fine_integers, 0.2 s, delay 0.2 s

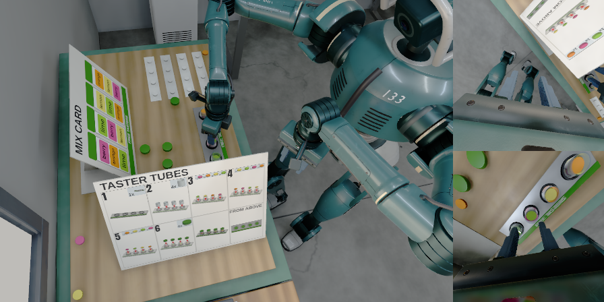R 405 -218 95, -1 0 -100, -81 -59 0, 41. L 324 30 244, 0 0 -100, 31 -95 0, 42. Base. Camera 721 231 945, -32 -39 -86, -85 52 9
40464,-21834,9462,-28026,14189,97,4053,32444,2955,24377,31019,4965,54,4151,0,0,0

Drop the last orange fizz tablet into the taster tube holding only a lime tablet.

43890,-21075,9319,-28025,14178,98,4053,32464,2949,24363,31021,4965,56,4151,-1,-1,6
